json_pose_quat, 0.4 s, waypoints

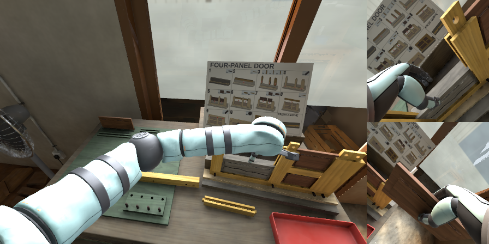R 454 -479 1209, -1 -1 -100, 100 0 -1, 9, tips 13 26 104, 20 48 106, 6 49 105. L 520 -117 1018, 0 0 -100, -100 0 0, 37, tips 12 -14 105, 20 -64 105, 5 -64 105. Base. Head 14 36. Camera 117 8 1459, 75 21 -63, 25 -97 -2
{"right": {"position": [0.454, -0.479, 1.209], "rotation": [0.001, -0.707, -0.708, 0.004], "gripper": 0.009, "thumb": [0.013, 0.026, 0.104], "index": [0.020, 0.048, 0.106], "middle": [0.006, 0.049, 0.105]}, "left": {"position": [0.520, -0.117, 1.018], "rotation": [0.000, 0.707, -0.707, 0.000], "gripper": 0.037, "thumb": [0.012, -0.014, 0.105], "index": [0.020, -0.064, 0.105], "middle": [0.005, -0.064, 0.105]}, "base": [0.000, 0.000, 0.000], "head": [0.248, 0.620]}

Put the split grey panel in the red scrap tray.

{"right": {"position": [0.453, -0.479, 1.209], "gripper": 0.000, "thumb": [0.017, 0.040, 0.100], "index": [0.019, 0.039, 0.103], "middle": [0.005, 0.044, 0.103]}, "left": {"position": [0.519, -0.116, 0.992], "rotation": [0.001, 0.707, -0.707, 0.001], "gripper": 0.025, "thumb": [0.012, -0.021, 0.105], "index": [0.020, -0.059, 0.105], "middle": [0.005, -0.059, 0.105]}}
